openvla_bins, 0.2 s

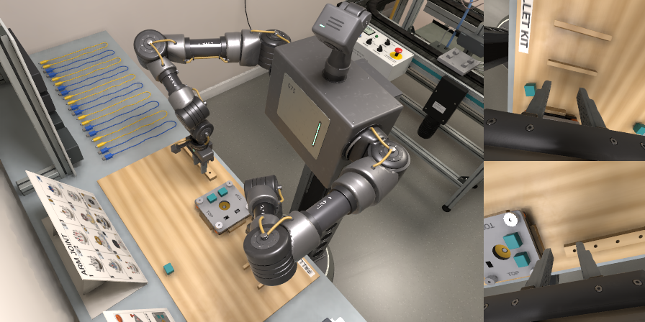R -153 18 1403, -7 62 78, -60 -66 46, 38. L 63 253 1244, -7 62 79, -79 45 -42, 42. Base. Camera 1250, 7 -62 -79

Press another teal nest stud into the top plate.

101 106 135 128 128 128 87 133 106 158 129 113 109 98 128 128 128
